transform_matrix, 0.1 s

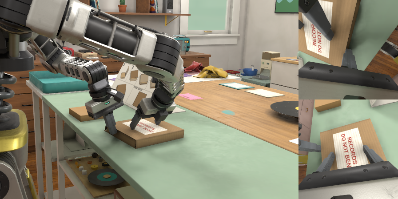R 433 144 46, -15 64 -75, 97 22 0, 90. L 323 161 27, 30 8 -95, -92 -23 -31, 0. Base. Camera 37 -927 402, 35 91 -23, 94 -35 2
right matrix: -0.168 0.975 -0.147 0.433 0.732 0.223 0.644 0.144 0.661 0.000 -0.751 0.046; gripper: 0.090
left matrix: 0.246 -0.922 0.298 0.323 -0.969 -0.233 0.077 0.161 -0.002 -0.308 -0.951 0.027; gripper: 0.000
base: 0.000 0.000 0.000

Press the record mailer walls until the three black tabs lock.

right matrix: -0.167 0.975 -0.146 0.431 0.745 0.222 0.629 0.144 0.645 -0.004 -0.764 0.029
left matrix: 0.246 -0.933 0.262 0.323 -0.969 -0.236 0.067 0.160 -0.001 -0.270 -0.963 0.029
